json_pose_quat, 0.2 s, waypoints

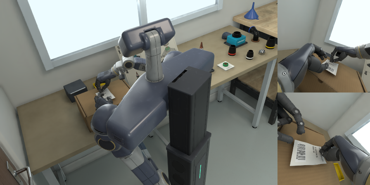R 501 -95 969, 24 22 -95, 70 64 32, 0, tips 15 49 122, 24 53 126, 6 53 125, -10 43 56, -22 42 51. L 402 -33 1004, 66 -66 -36, -74 -50 -45, 17, tips 15 -31 124, 24 -62 125, 6 -63 125, -10 -41 65, -22 -39 59. Base. Camera -434 565 1807, 55 -56 -62, -77 -63 -11
{"right": {"position": [0.501, -0.095, 0.969], "rotation": [0.066, 0.396, 0.904, 0.150], "gripper": 0.000, "thumb": [0.015, 0.049, 0.122], "index": [0.024, 0.053, 0.126], "middle": [0.006, 0.053, 0.125], "ring": [-0.010, 0.043, 0.056], "little": [-0.022, 0.042, 0.051]}, "left": {"position": [0.402, -0.033, 1.004], "rotation": [0.081, 0.659, -0.493, 0.562], "gripper": 0.017, "thumb": [0.015, -0.031, 0.124], "index": [0.024, -0.062, 0.125], "middle": [0.006, -0.063, 0.125], "ring": [-0.010, -0.041, 0.065], "little": [-0.022, -0.039, 0.059]}, "base": [0.000, 0.000, 0.000]}

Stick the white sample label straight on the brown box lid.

{"right": {"position": [0.503, -0.095, 0.960], "rotation": [0.062, 0.396, 0.905, 0.143], "thumb": [0.016, 0.056, 0.119], "index": [0.022, 0.044, 0.123], "middle": [0.006, 0.047, 0.121]}, "left": {"position": [0.389, -0.023, 1.008], "rotation": [0.081, 0.657, -0.497, 0.561], "thumb": [0.015, -0.030, 0.124], "middle": [0.006, -0.062, 0.125], "ring": [-0.010, -0.040, 0.066]}}
